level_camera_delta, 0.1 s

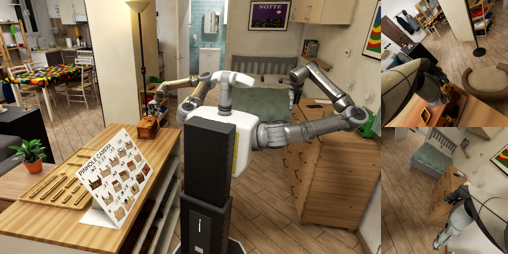R 611 482 1350, 0 100 0, 49 0 87, 104, tips 9 -10 133, 25 112 135, 7 113 135, -11 113 131. L -267 687 1693, 2 100 1, 76 -1 -65, 27, tips 15 -30 134, 26 -73 136, 7 -72 135, -11 -44 71. Base. Camera 808, 0 42 91, 100 0 0

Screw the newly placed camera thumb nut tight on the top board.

R500500500500500500500 L501501502498462501500t500500500m500500500r500500500 B500500500
